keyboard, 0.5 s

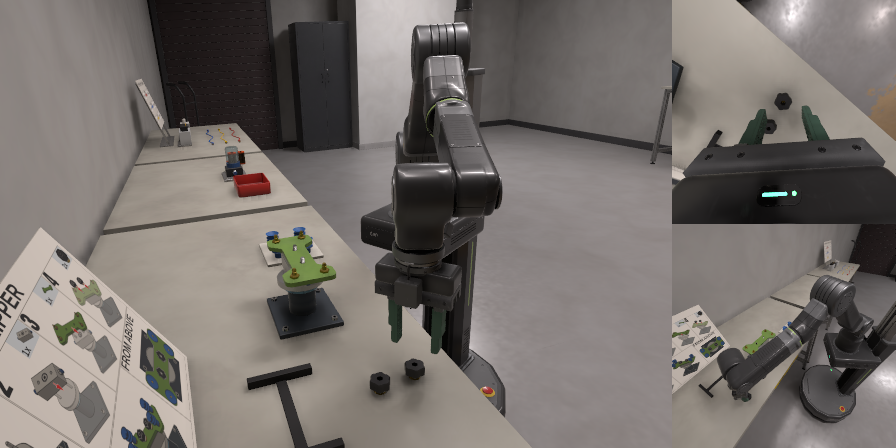R 100 392 553, 0 100 1, 87 1 -50, 50. Base. Camera 1323, -2 35 94, 100 5 0

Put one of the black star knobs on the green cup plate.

> f11
